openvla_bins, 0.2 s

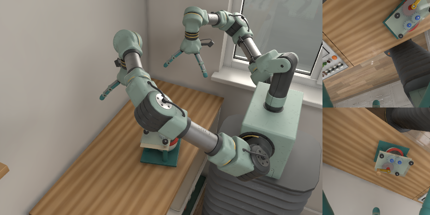R 130 -187 1391, 0 77 64, -43 58 -69, 142, tips 0 -109 127, 96 55 129, -96 55 129. L -110 -31 1139, 0 77 64, 43 -58 69, 142, tips 0 109 127, 96 -55 129, -96 -55 129. Base. Camera 2039, 0 -77 -64

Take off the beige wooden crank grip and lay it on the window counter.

125 129 128 128 128 128 255 128 128 128 128 128 128 128 128 128 125 129 128 128 128 128 255 128 128 128 128 128 128 128 128 128 128 128 128
